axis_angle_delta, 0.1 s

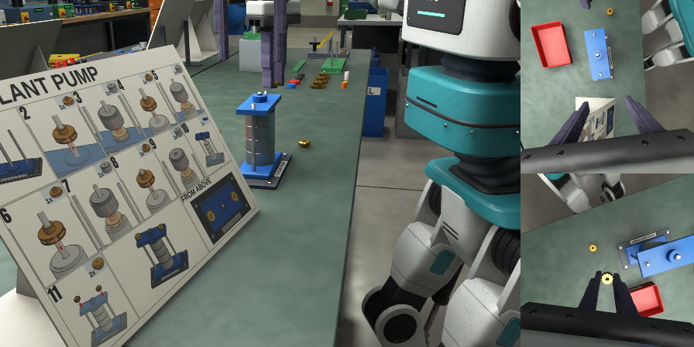R 392 -202 154, 1 1 -100, 76 66 1, 26. L 480 44 248, 0 0 -100, -92 38 0, 80. Base. Camera 613 889 363, -16 -92 -36, -98 17 0

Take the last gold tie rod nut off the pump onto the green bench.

right position: -1.3 -3.2 -4.1; rotation: -0.01 0.01 -1.00 24.7; gripper: 0.0
left position: -1.4 -4.6 -2.0; rotation: -0.98 0.09 -0.18 0.3
base: 0.0 0.0 0.0
